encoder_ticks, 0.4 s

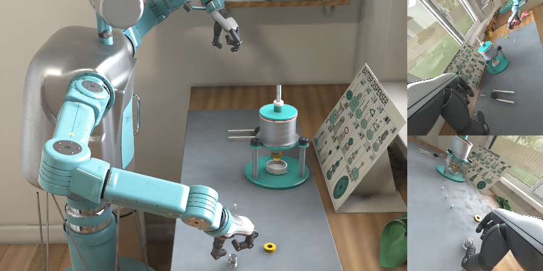R joints 77 91 -80 90 124 -50 -44, 457 -480 45, -9 15 -98, 87 50 0, 20, tips 17 22 106, 17 72 107, 6 44 74. L joints 120 78 -77 120 105 -76 5, 449 290 271, 0 0 -100, -76 65 0, 25, tips 17 -19 107, 16 -74 108, 6 -44 74. Torso joints 200. Base. Camera 448 -1522 865, -4 89 -45, 100 3 -3
2921,3084,1140,3076,3463,1483,1545,20,17,22,106,17,72,107,6,44,74,3408,2939,1172,3414,3242,1179,2109,25,17,-19,107,16,-74,108,6,-44,74,200,0,0,2048

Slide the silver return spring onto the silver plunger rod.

2889,3063,1118,3056,3489,1528,1503,20,17,22,106,17,71,107,6,44,74,3408,2939,1172,3414,3242,1178,2109,25,17,-19,107,16,-74,108,6,-44,73,200,0,0,2048
